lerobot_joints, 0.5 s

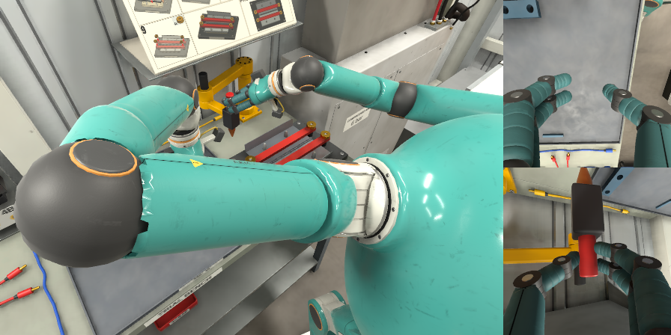R joints 94 4 -50 88 26 -73 -47, 516 284 206, 57 60 -56, -72 69 0, 14, tips 0 -15 145, 12 16 146, -12 15 146. L joints 74 135 -61 135 -66 67 -141, 288 429 161, 1 0 -100, -96 -29 -1, 37, tips 0 28 146, 12 -27 147, -12 -26 146. Torso joints 412. Base. Camera -146 431 683, 64 -20 -74, -29 -96 0
{"right_j1.pos": 94.4, "right_j2.pos": 4.1, "right_j3.pos": -50.5, "right_j4.pos": 87.9, "right_j5.pos": 26.5, "right_j6.pos": -72.6, "right_j7.pos": -47.0, "right_grip.pos": 11, "right_thumb_x.pos": 0.0, "right_thumb_y.pos": -15.3, "right_thumb_z.pos": 145.1, "right_index_x.pos": 11.5, "right_index_y.pos": 15.8, "right_index_z.pos": 146.1, "right_middle_x.pos": -11.5, "right_middle_y.pos": 15.1, "right_middle_z.pos": 146.3, "left_j1.pos": 74.0, "left_j2.pos": 135.2, "left_j3.pos": -61.1, "left_j4.pos": 134.8, "left_j5.pos": -66.5, "left_j6.pos": 67.4, "left_j7.pos": -141.4, "left_grip.pos": 29, "left_thumb_x.pos": 0.0, "left_thumb_y.pos": 27.6, "left_thumb_z.pos": 145.7, "left_index_x.pos": 11.5, "left_index_y.pos": -26.6, "left_index_z.pos": 147.0, "left_middle_x.pos": -11.5, "left_middle_y.pos": -26.3, "left_middle_z.pos": 146.5, "t1.pos": 412.2, "forward.pos": 0.0, "left.pos": 0.0, "turn_left.pos": 0.0}

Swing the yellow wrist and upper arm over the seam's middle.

{"right_j1.pos": 92.0, "right_j2.pos": 5.7, "right_j3.pos": -51.5, "right_j4.pos": 97.5, "right_j5.pos": 23.6, "right_j6.pos": -79.7, "right_j7.pos": -42.2, "right_grip.pos": 0, "right_thumb_x.pos": 0.0, "right_thumb_y.pos": 17.2, "right_thumb_z.pos": 124.9, "right_index_x.pos": 11.5, "right_index_y.pos": -9.4, "right_index_z.pos": 133.7, "right_middle_x.pos": -11.5, "right_middle_y.pos": -9.3, "right_middle_z.pos": 133.8, "left_j1.pos": 74.0, "left_j2.pos": 135.3, "left_j3.pos": -61.1, "left_j4.pos": 134.9, "left_j5.pos": -66.5, "left_j6.pos": 67.3, "left_j7.pos": -141.4, "left_grip.pos": 29, "left_thumb_x.pos": 0.0, "left_thumb_y.pos": 28.0, "left_thumb_z.pos": 145.3, "left_index_x.pos": 11.5, "left_index_y.pos": -26.4, "left_index_z.pos": 147.0, "left_middle_x.pos": -11.5, "left_middle_y.pos": -26.8, "left_middle_z.pos": 147.2, "t1.pos": 412.2, "forward.pos": 0.0, "left.pos": 0.0, "turn_left.pos": 0.0}
